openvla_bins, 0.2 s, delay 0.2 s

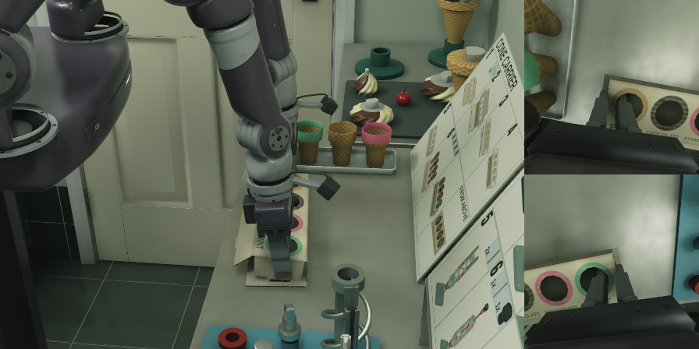R 32 133 1220, 13 87 47, -9 49 -87, 19. L 50 4 1436, 14 84 52, -7 53 -84, 18. Base. Camera 777, -3 -86 -51

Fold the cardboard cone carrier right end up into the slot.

128 129 128 128 127 128 43 128 128 128 127 127 128 41 128 128 128
